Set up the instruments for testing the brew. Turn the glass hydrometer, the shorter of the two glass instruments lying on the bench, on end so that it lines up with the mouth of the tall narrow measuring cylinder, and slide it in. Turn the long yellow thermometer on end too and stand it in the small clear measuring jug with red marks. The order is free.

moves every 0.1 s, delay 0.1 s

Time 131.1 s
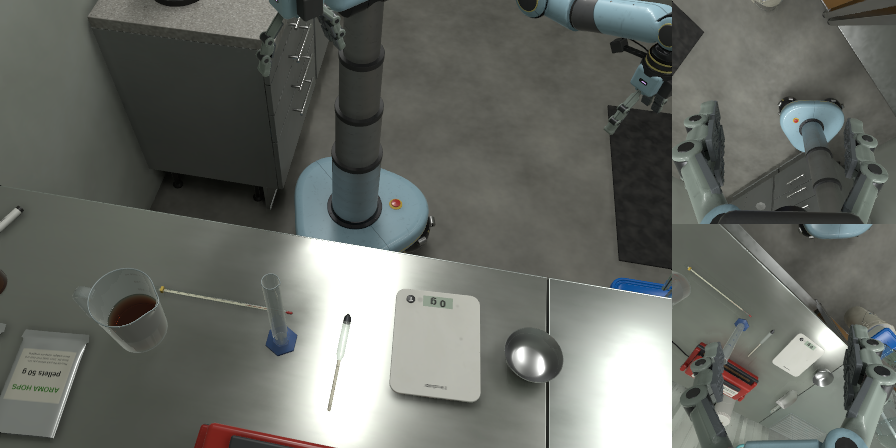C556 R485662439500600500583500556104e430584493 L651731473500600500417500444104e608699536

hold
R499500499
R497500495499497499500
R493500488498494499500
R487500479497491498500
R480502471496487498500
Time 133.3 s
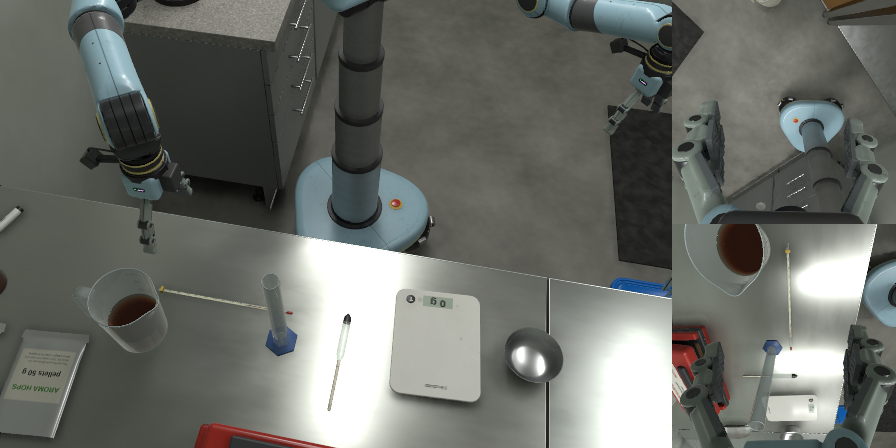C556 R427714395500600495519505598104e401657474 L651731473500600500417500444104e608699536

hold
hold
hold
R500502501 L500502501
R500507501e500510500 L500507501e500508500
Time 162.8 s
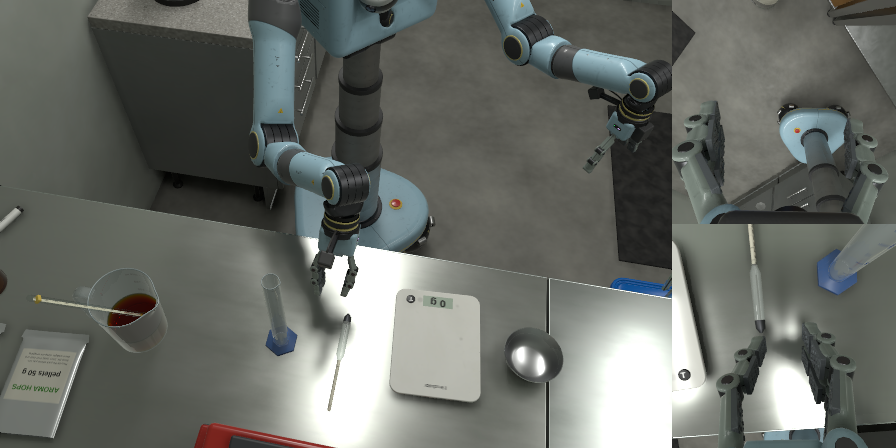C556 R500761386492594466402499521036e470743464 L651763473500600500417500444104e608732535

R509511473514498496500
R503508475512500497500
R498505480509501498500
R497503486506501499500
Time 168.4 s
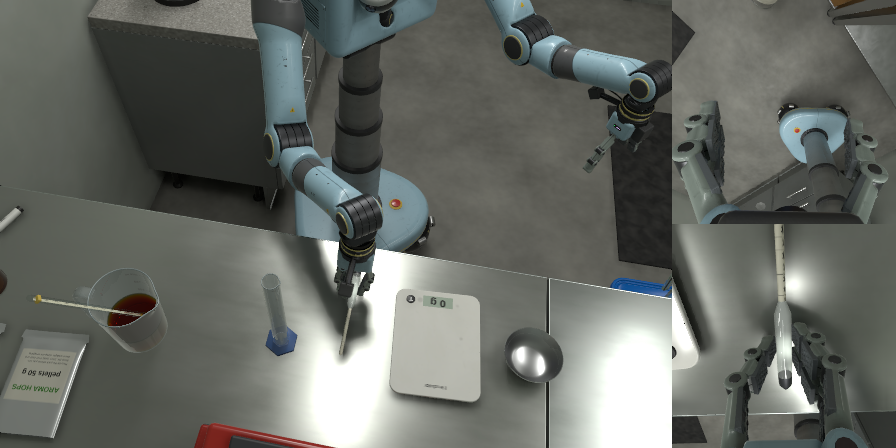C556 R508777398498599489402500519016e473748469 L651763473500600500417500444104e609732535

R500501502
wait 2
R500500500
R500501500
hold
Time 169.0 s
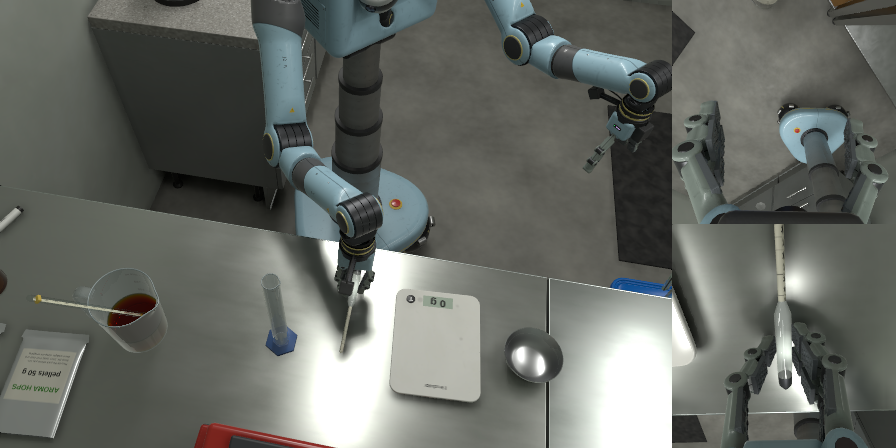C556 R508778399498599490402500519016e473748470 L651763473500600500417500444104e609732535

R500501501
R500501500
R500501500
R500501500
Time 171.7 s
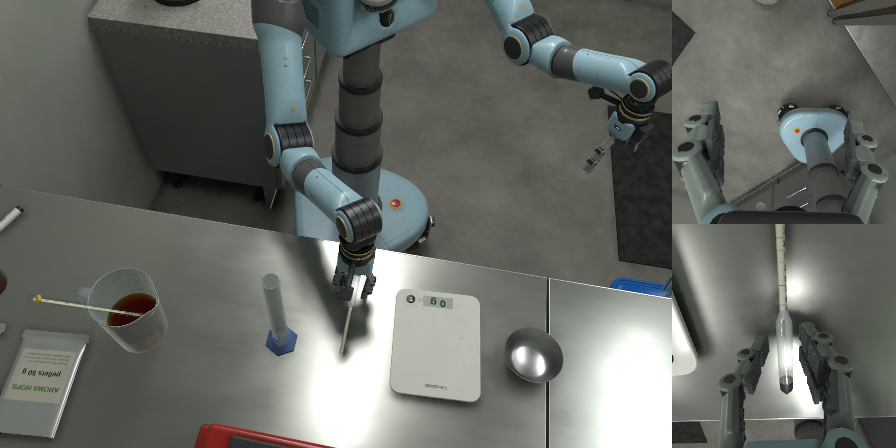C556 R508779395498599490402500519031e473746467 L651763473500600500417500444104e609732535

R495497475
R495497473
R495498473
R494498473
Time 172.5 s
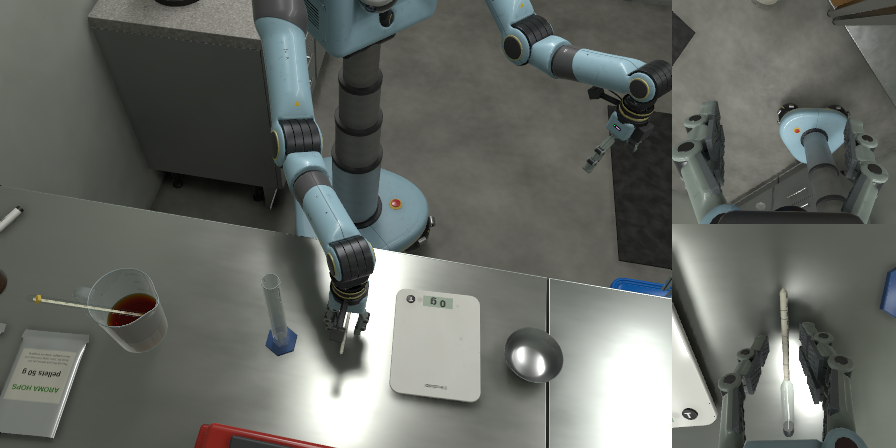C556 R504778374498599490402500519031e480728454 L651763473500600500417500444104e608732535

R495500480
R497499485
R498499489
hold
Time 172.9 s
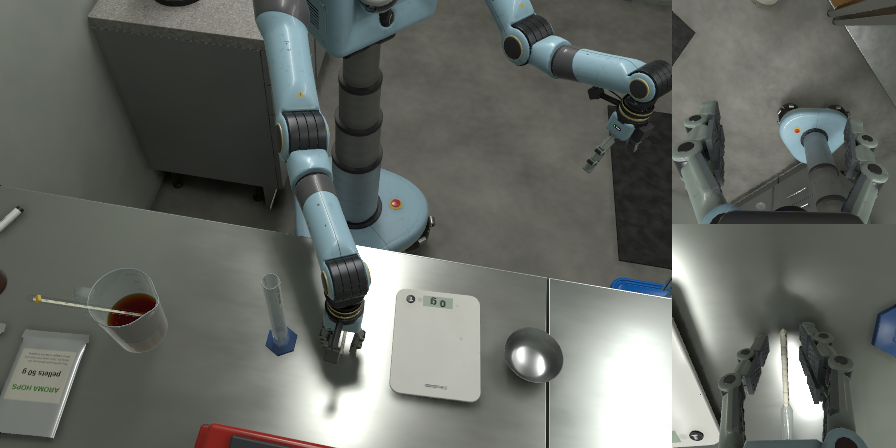C556 R502778366498599490402500519031e483717449 L651763473500600500417500444104e608732535

hold
hold
R500499500500500500491
R500500500
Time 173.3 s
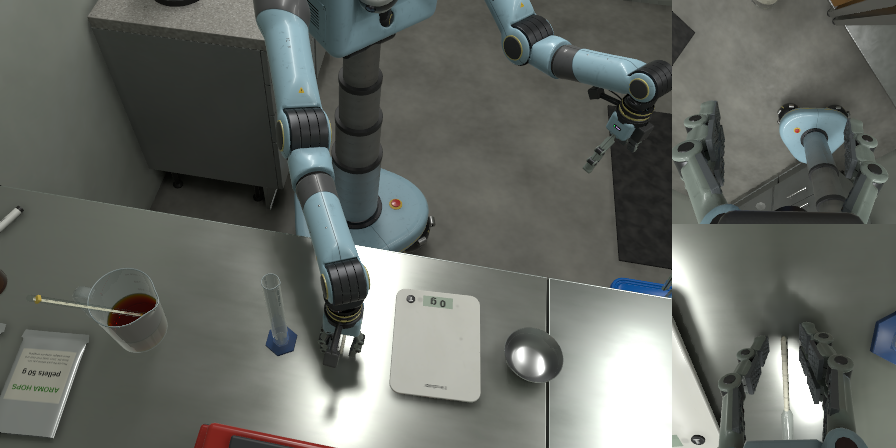C556 R502778365498599489402500519031e483716448 L651763473500600500417500444104e609732535

R500501501
R500501502
R500501502
R500501501
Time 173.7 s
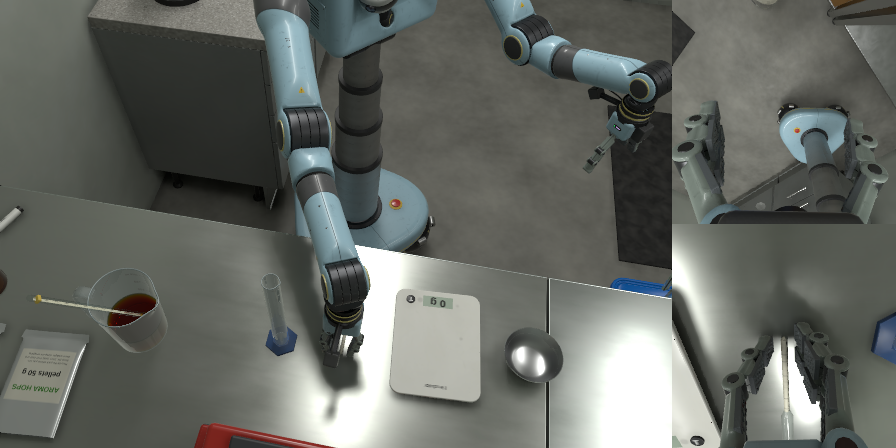C556 R502779366498599489402500519022e483717449 L651763473500600500417500444104e609732535

hold
hold
R500500501
hold
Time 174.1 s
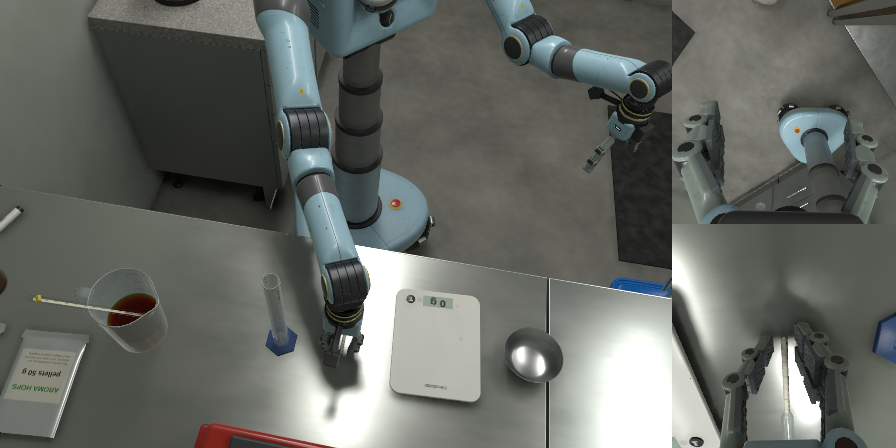C556 R502779366498599490402500519022e483717449 L651763473500600500417500444104e609732535

hold
R500499500500500500478
hold
hold
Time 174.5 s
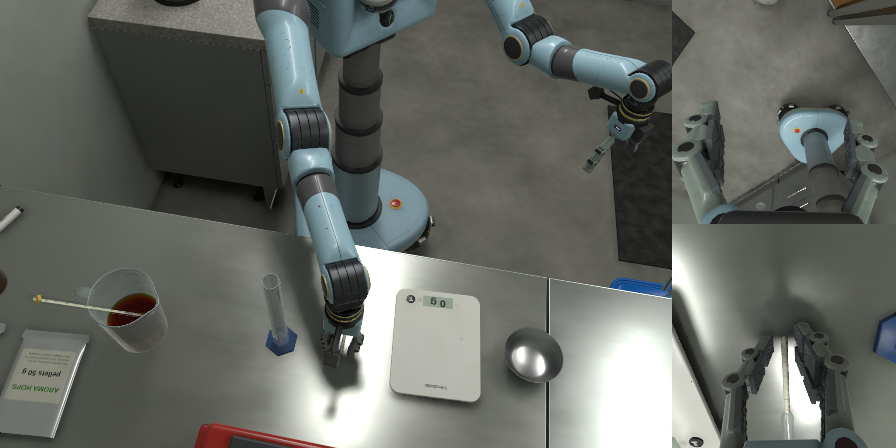C556 R502779366498599490402500519017e483717449 L651763473500600500417500444104e609732535

R500499501
hold
hold
hold
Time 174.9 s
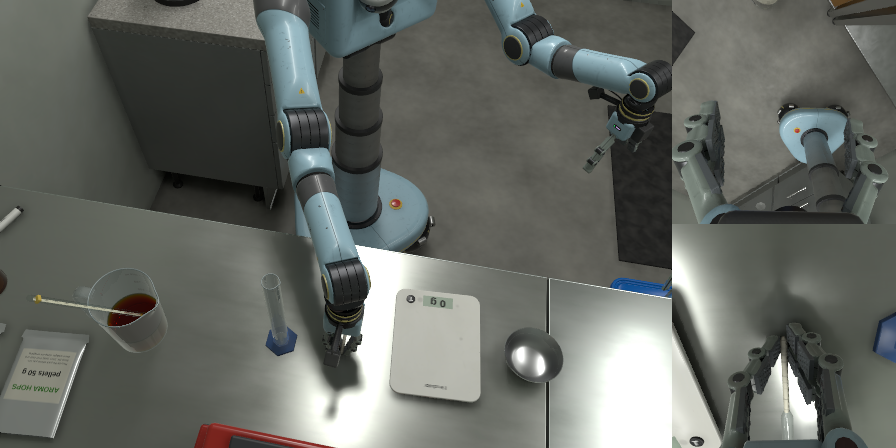C556 R502779366498599490402500519007e483717449 L651763473500600500417500444104e609732535

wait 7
R500497500498500500500
R500494501497500500500
R500491501496500501500
R500489501495500501500
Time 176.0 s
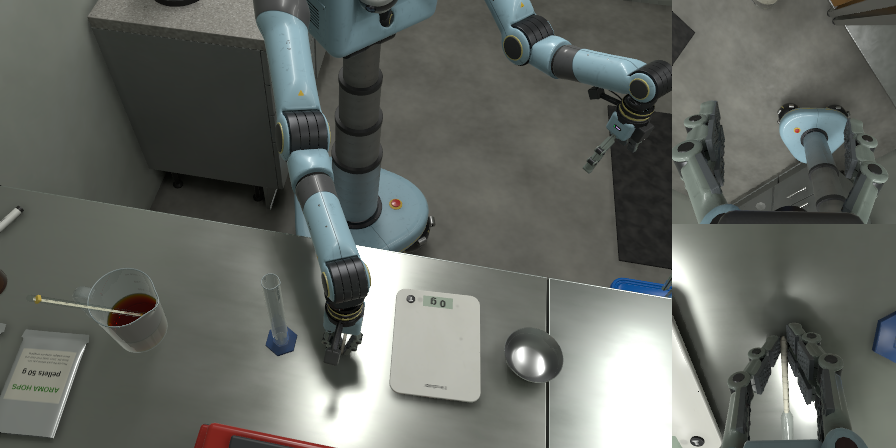C556 R502778366498599487402501519007e482722451 L651763473500600500417500444104e609732535

R500485502494500501500
R499483502493500501500
R499481502492500502500
R500482502492500502500
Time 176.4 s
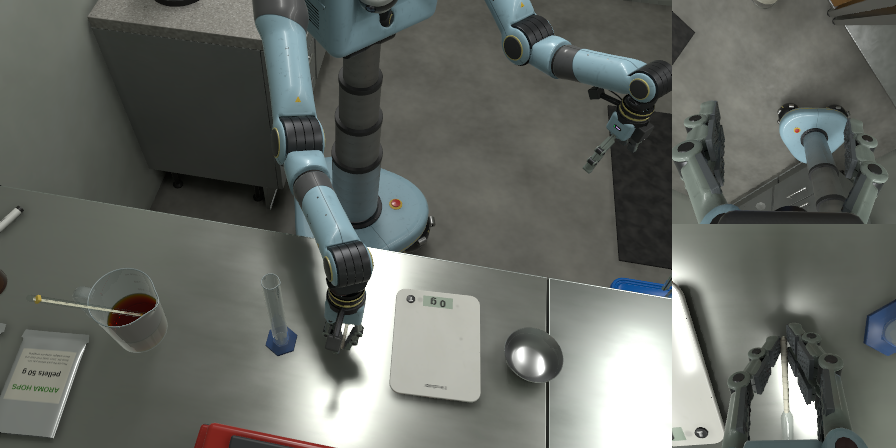C556 R502771366496597476402501519007e479729454 L651763473500600500417500444104e609732535

R500484502493500502500
R500487501494500501500
R500489500496500501500
R500492500497500501500
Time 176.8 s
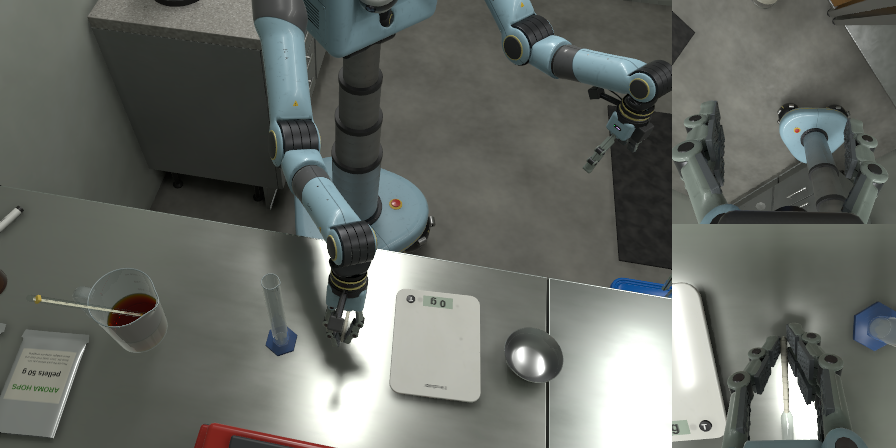C556 R502766367494594468402500519007e477733457 L651763473500600500417500444104e609732535

hold
hold
hold
R499496501498500500500
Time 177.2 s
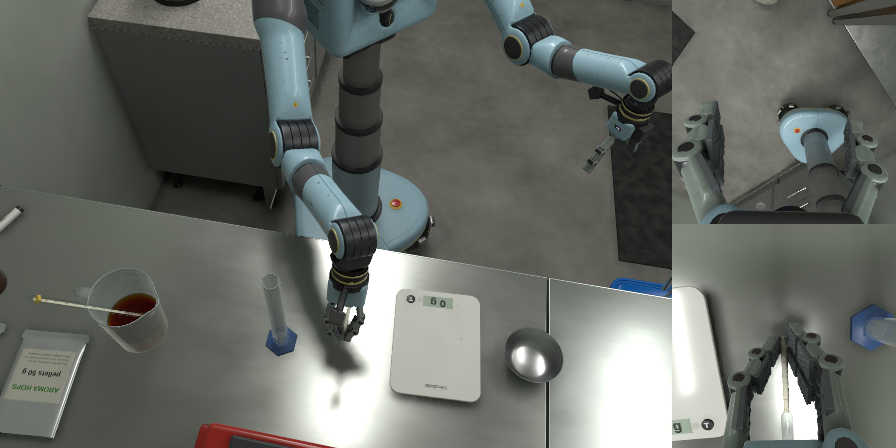C556 R502764367493594466402500519007e477733457 L651763473500600500417500444104e609732535

R500491502496500500500
R500486503493500501500
R500482503491500502500
R500476502489500502500
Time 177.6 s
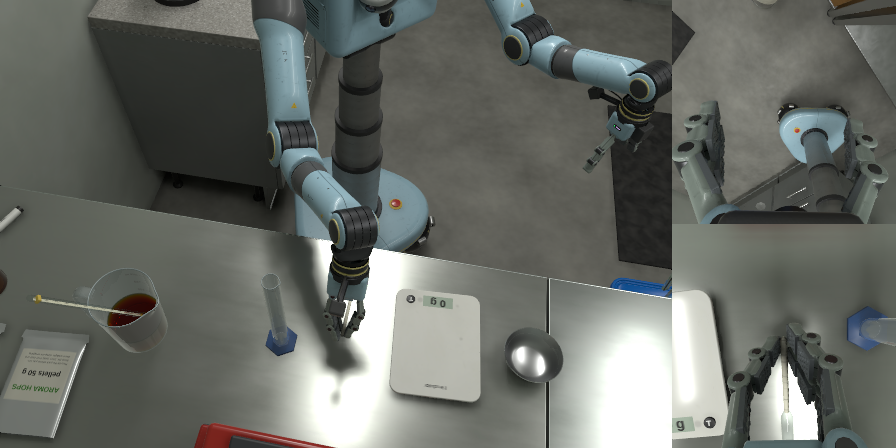C556 R502758368492589456402500519007e475737459 L651763473500600500417500444104e609732535

R500472503487500503500
R501470503486500503500
R501470504486500503500
R500469503486500503500
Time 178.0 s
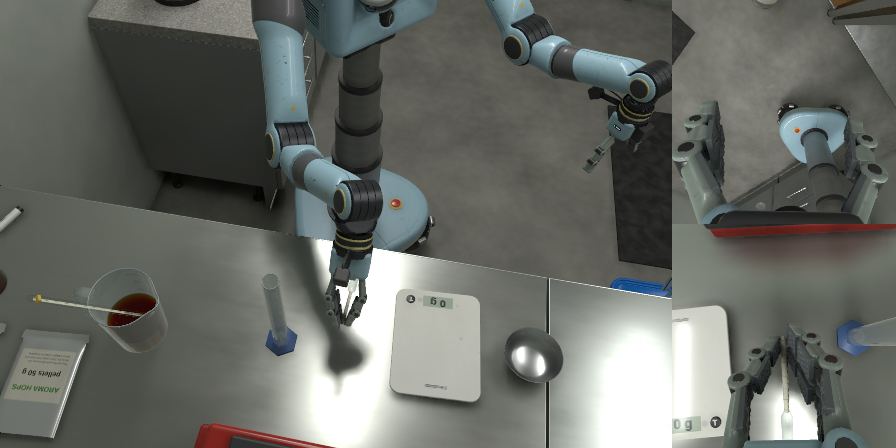C556 R503747369489580441402500519007e475741462 L651763473500600500417500444104e609732535

R499469503485500503500
R499468503485500503500
R499467503486500503500
R499466503486500503500
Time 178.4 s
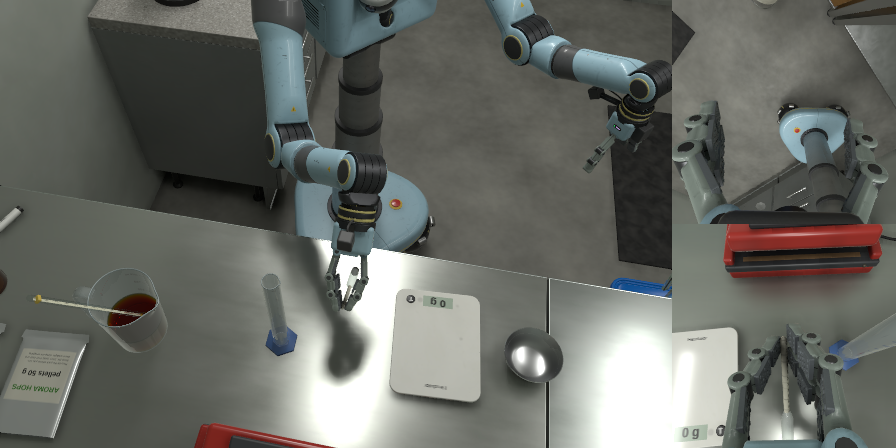C556 R502734370486566426402500518007e474744465 L651763473500600500417500444104e609732535

R499466503485500503500
R498466503485500503500
R498465503485500503500
R497466504485500503500
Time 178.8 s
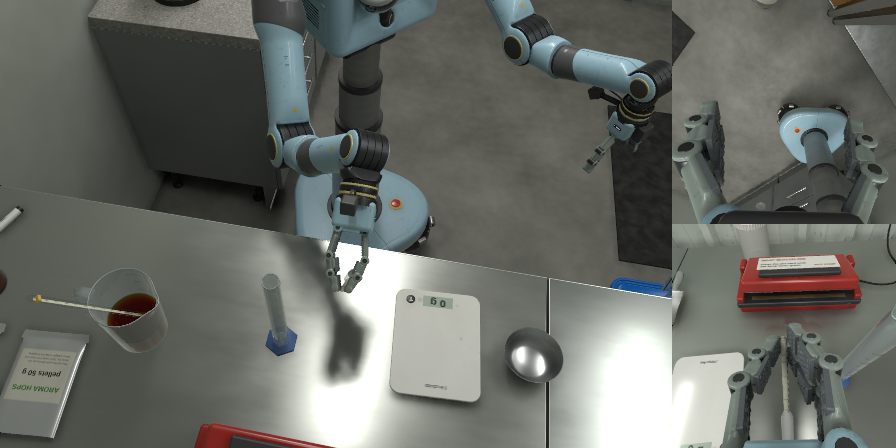C556 R502720371484548414402500518007e475746467 L651763473500600500417500444104e609732535

R496466504485501503500
R494466504486501503500
R493465504486500503500
R492464504485500503500
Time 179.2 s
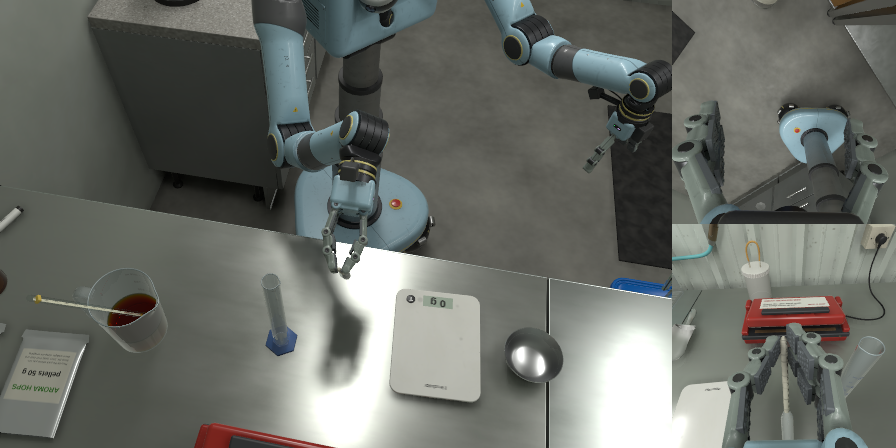C556 R500707372482530406402500518007e474747468 L651763473500600500417500444104e609732535

R491463504485500502500
R491463504486500502500
R490463504487500503500
R489464504488500503500
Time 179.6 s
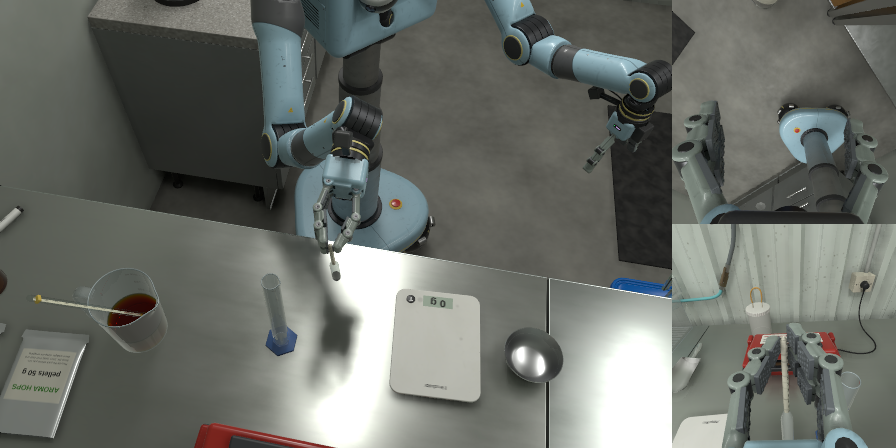C556 R496690374482508402402500518007e471746467 L651763473500600500417500444104e609732535

R488465503489500502500
R486466502491500501500
R484466500492500501500
R481468498492500502500
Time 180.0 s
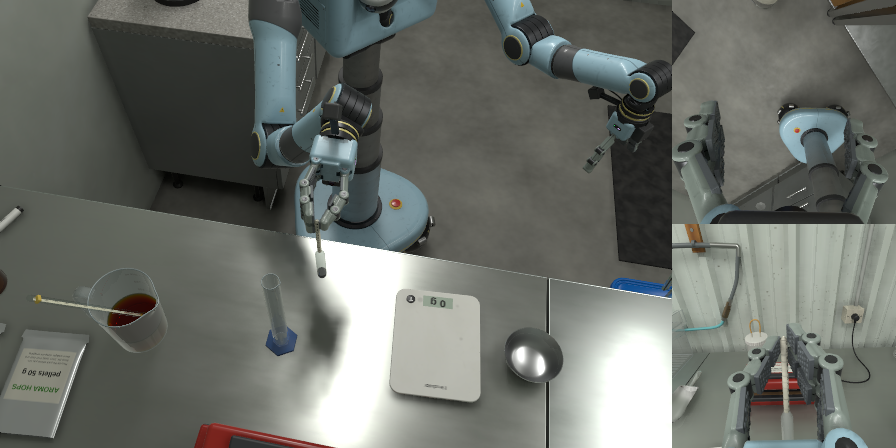C556 R491678374482497402402500518007e464742463 L651763473500600500417500444104e609732535

R479471497493500502500
R475477497495500501500
R471483497
R471490496
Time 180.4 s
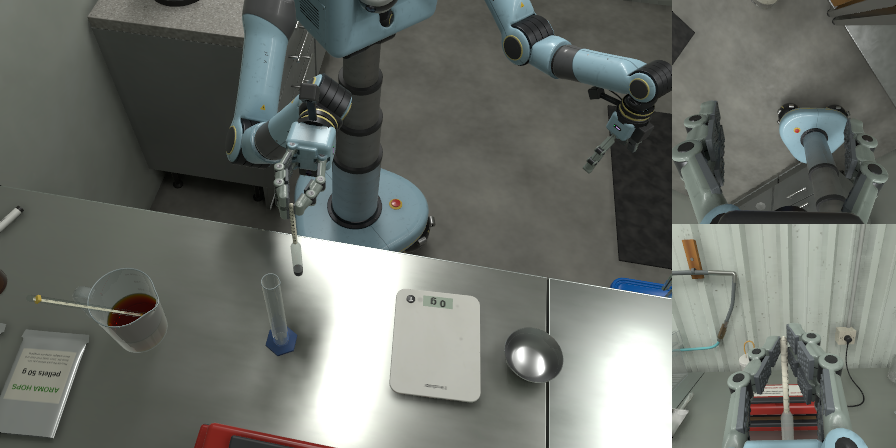C556 R479668373482489402402500518007e450735460 L651763473500600500417500444104e609732535

R475494496
R482498497
R487499498
hold
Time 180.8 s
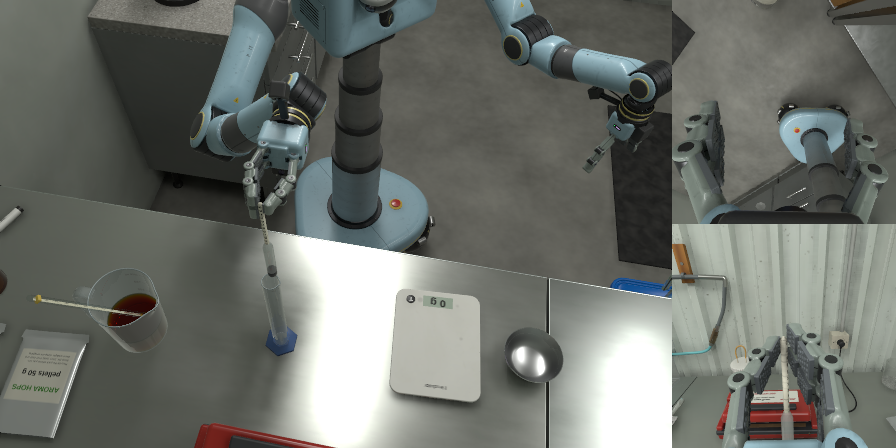C556 R473667371482489402402500518007e437729460 L651763473500600500417500444104e609732535

R497499500
hold
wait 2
R500502501
R500504501
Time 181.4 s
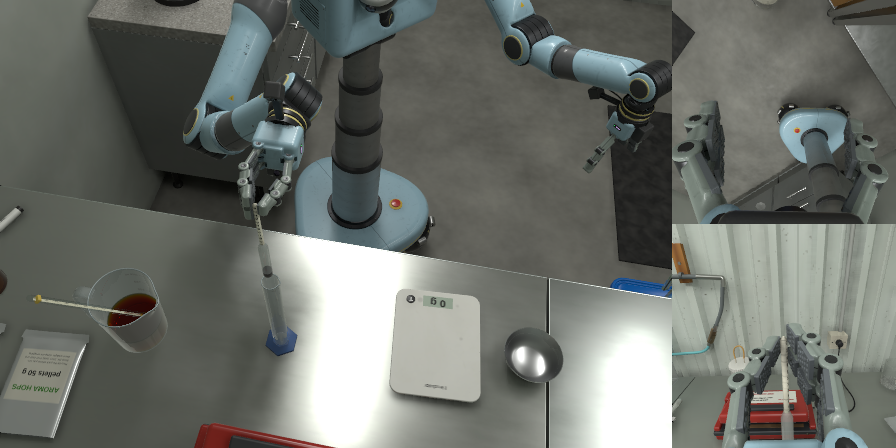C556 R472667371482489402402500519007e436728460 L651763473500600500417500444104e609732535

R500506501
R500507501
R500509501
R500509501
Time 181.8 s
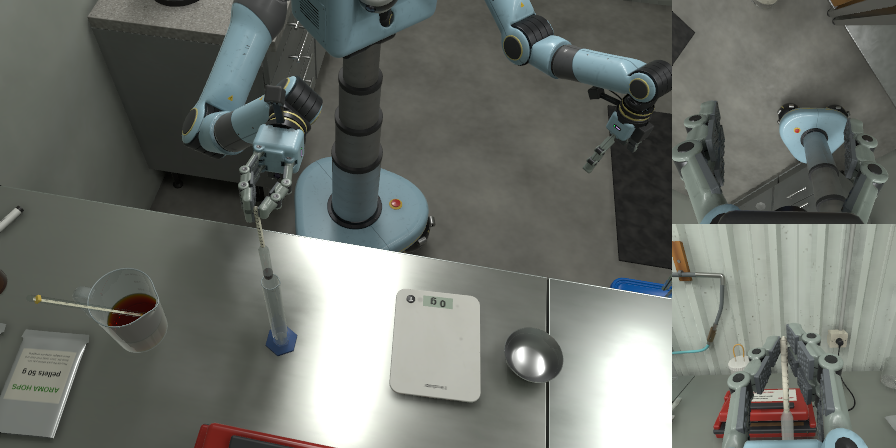C556 R472670371482489402402500519007e434729462 L651763473500600500417500444104e609732535

R500509501
R500509501
R500509501
R500510500
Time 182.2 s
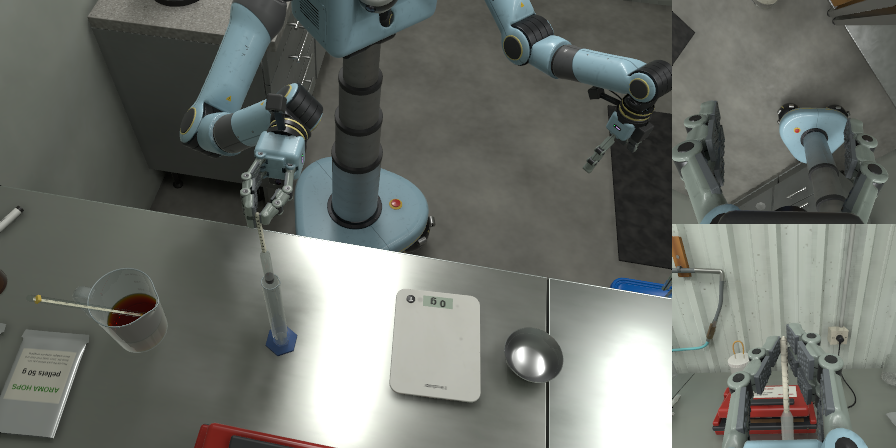C556 R472674371482489402402500518007e433731464 L651763473500600500417500444104e609732535

R500511500
R500512500
R500512501
R500511501
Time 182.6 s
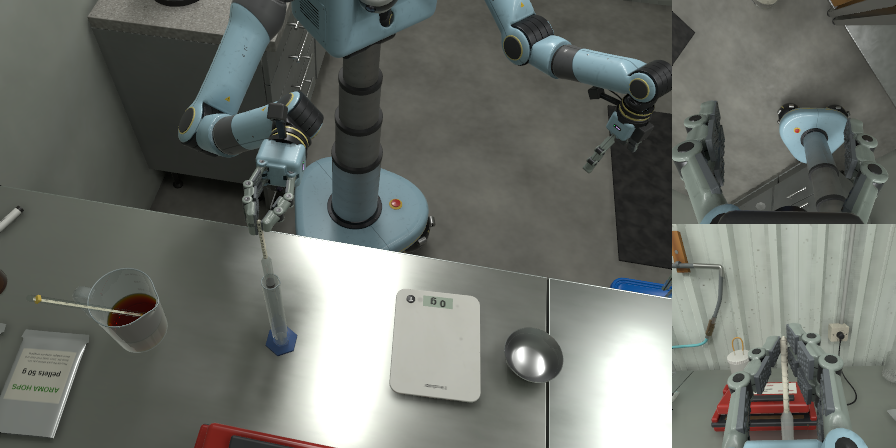C556 R472679371482489402402500518007e431732466 L651763473500600500417500444104e609732535

R500511500
R500511500
R499511501
R499510501
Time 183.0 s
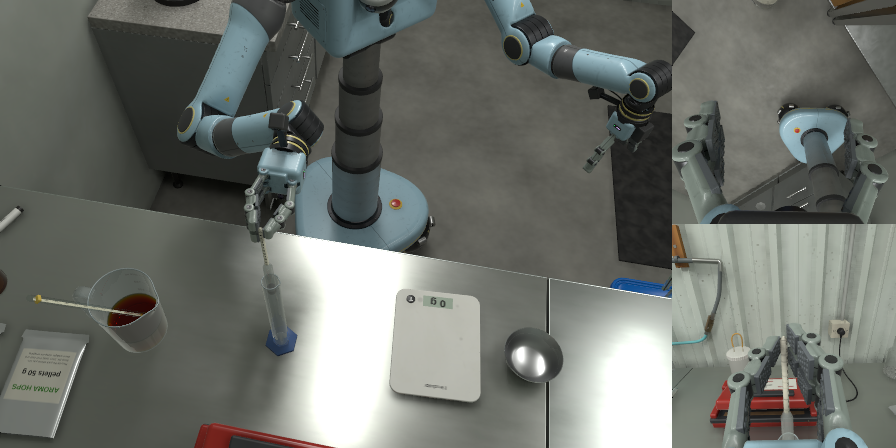C556 R472684371482489402402500518007e430734468 L651763473500600500417500444104e609732535

R500507501
R500505500
hold
R500501500
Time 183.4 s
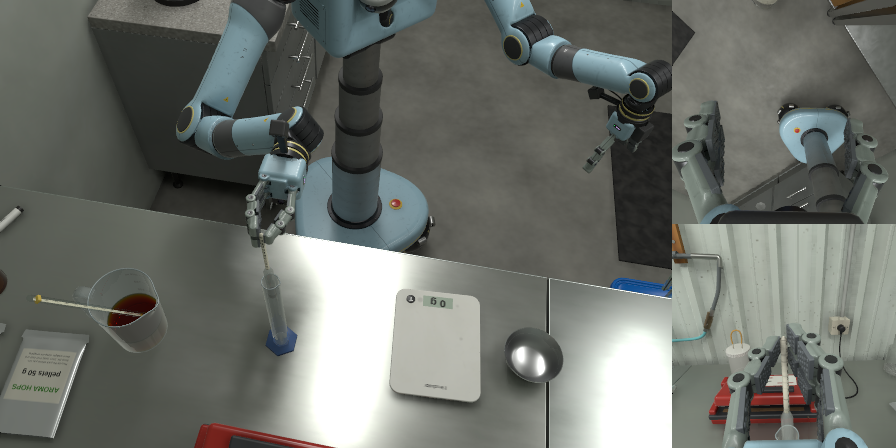C556 R472686371482489402402500519007e430735469 L651763473500600500417500444104e609732535

hold
hold
R500500501
R500502502
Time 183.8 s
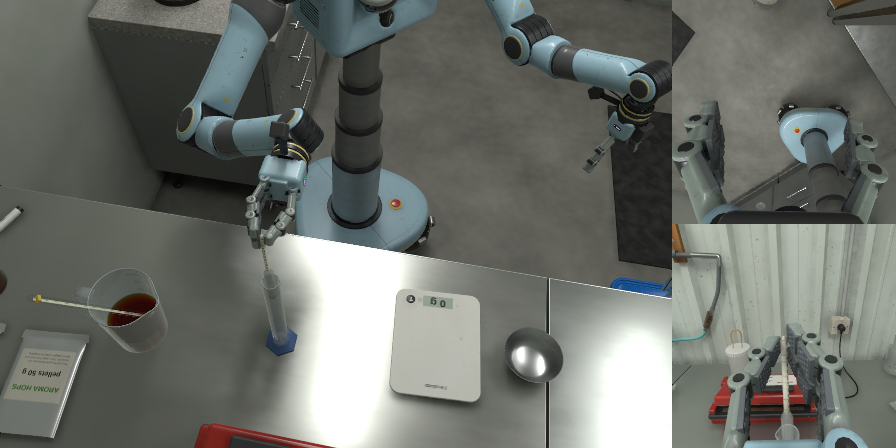C556 R472687371482489402402500518007e430735469 L651763473500600500417500444104e609732535

R500505502
R500507502
R500510501
R500512501
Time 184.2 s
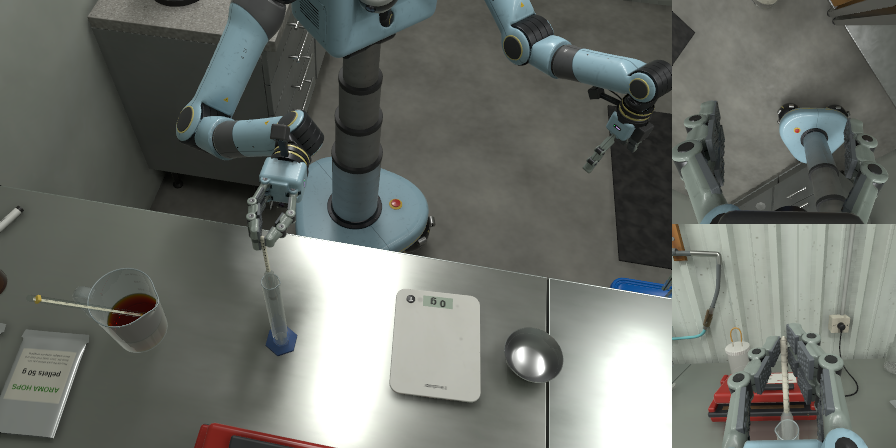C556 R473690372482489402402500518007e429736470 L651763473500600500417500444104e609732535

R499514501
R499515501
R500516500
R500515500
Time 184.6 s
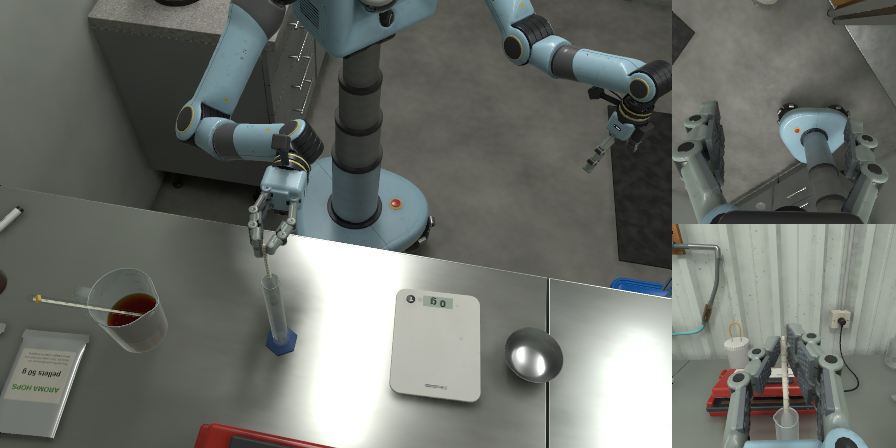C556 R472696372482489402402500518007e429738473 L651763473500600500417500444104e609732535

R500516500
R500515501
R500516501
R500515501
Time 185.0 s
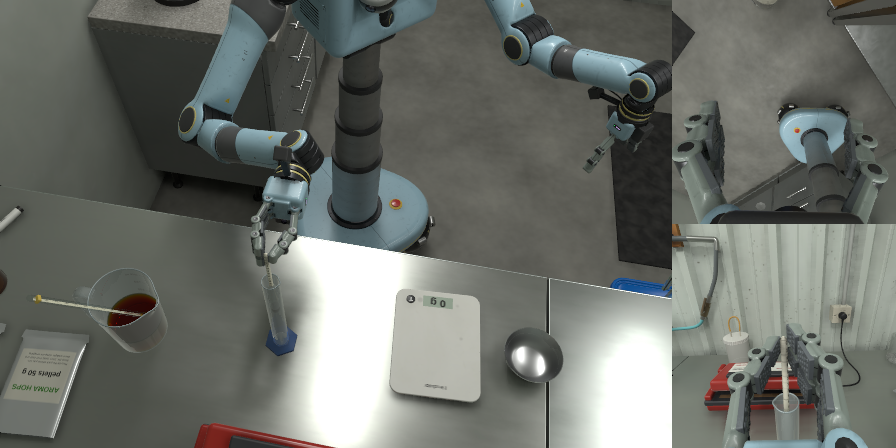C556 R473702372482489402402500518007e429741476 L651763473500600500417500444104e609732535

R500515500
R500513501
R500511501
R500509501
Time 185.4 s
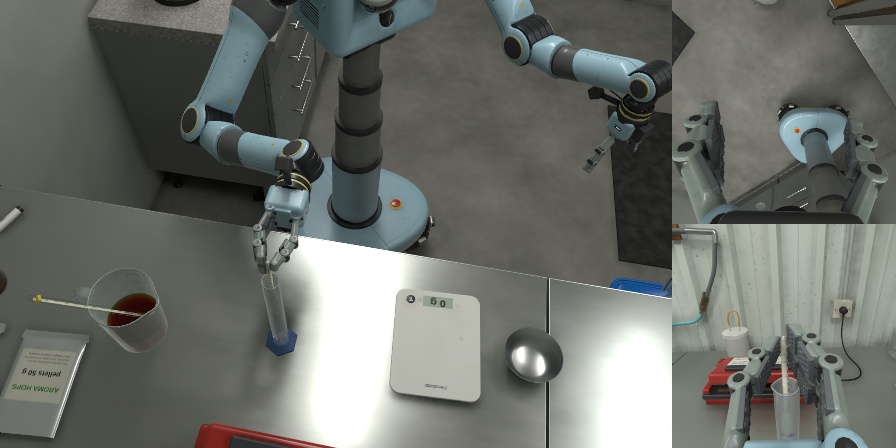C556 R473708372482489402402500518007e429744478 L651763473500600500417500444104e609732535

R500508500
R500507500
R500505500
R500503501
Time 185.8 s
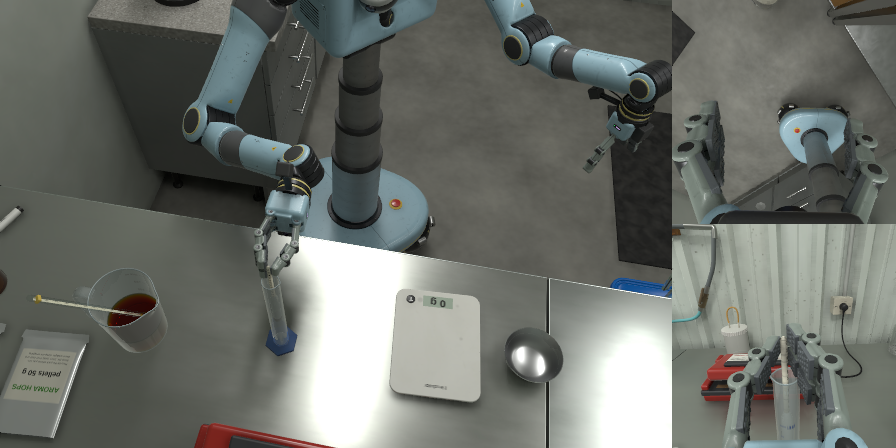C556 R473711372482489402402500519007e429745480 L651763473500600500417500444104e609732535

hold
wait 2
R500500500
R500501500
R500502501
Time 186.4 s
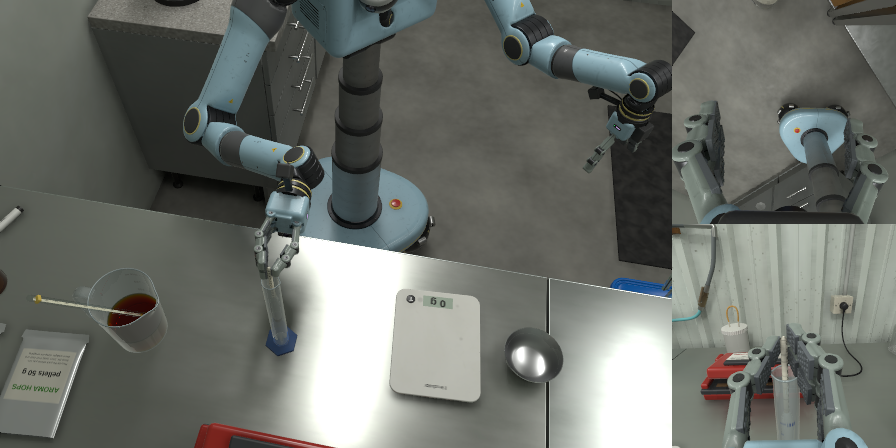C556 R473712372482489402402500518007e430745480 L651763473500600500417500444104e609732535

R500502501
R500502501
R500502500
hold
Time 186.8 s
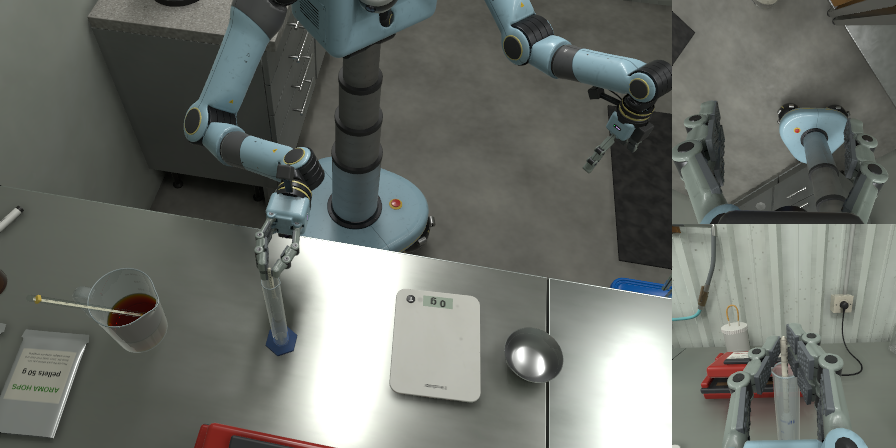C556 R473713372482489402402500518007e430746481 L651763473500600500417500444104e609732535

R500501500
hold
hold
hold
R500499501500500500519
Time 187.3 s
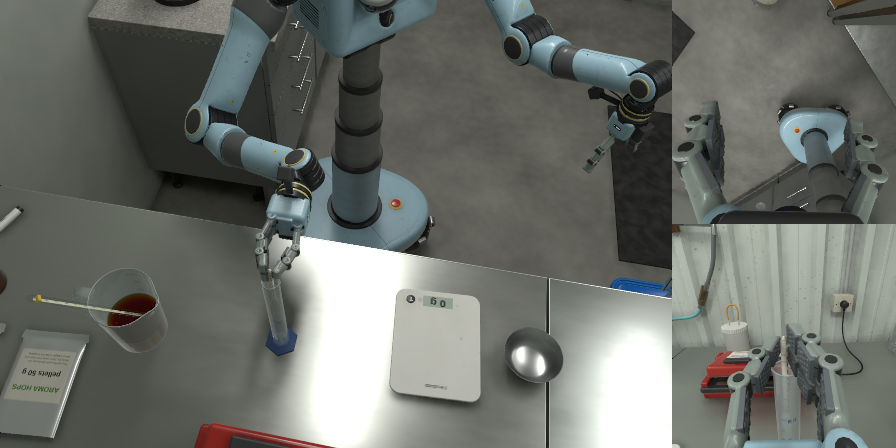C556 R473713372482489402402500518007e430746481 L651763473500600500417500444104e609732535

hold
hold
R499500500
hold
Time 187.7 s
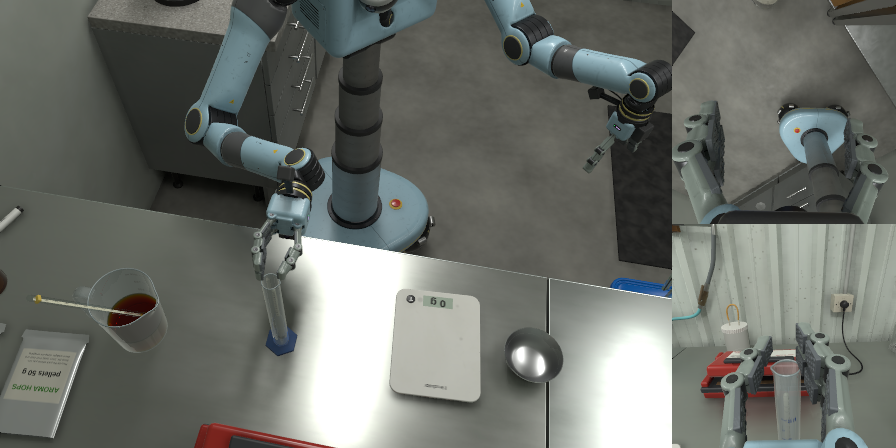C556 R473713372482489402402500518026e430746481 L651763473500600500417500444104e609732535

hold
hold
hold
hold
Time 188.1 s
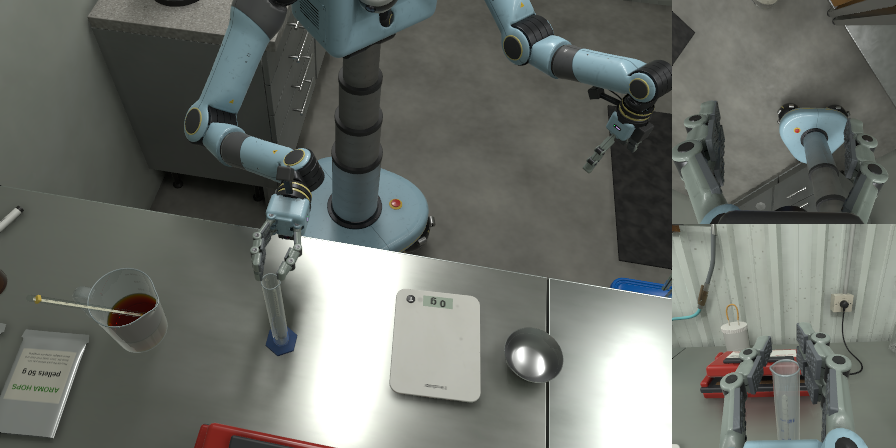C556 R473713372482489402402500518026e430746481 L651763473500600500417500444104e609732535

hold
hold
hold
R500496502500500500508
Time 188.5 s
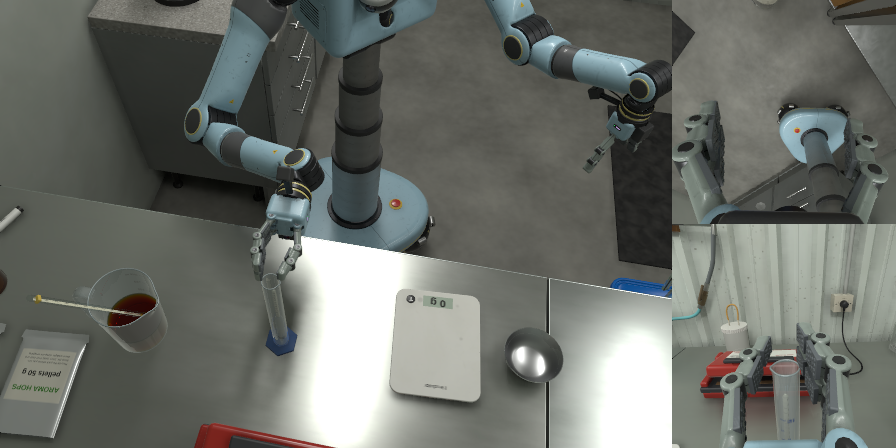C556 R473713372482489402402500518026e430746481 L651763473500600500417500444104e609732535

R501492503500500500524
R501488505
R501485507500500500530
R502482511
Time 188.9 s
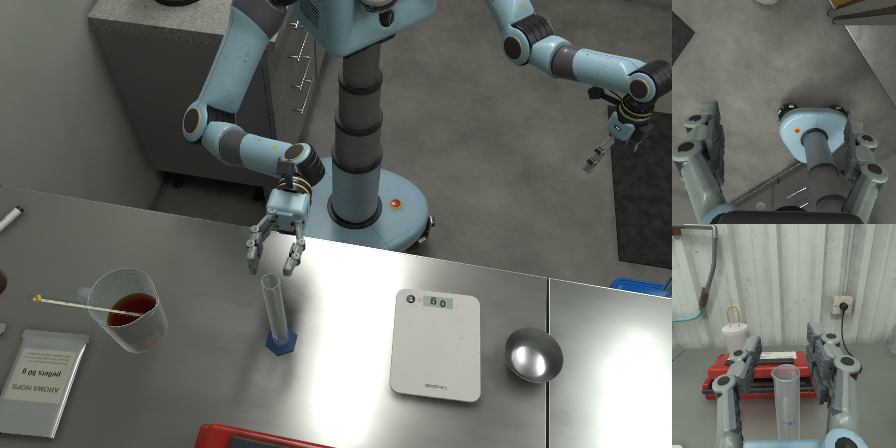C556 R473709374482490402402500518059e429744480 L651763473500600500417500444104e609732535

R503480515501500500516
R504481518503500499500
R504483520504500499516
R504485522505500499500
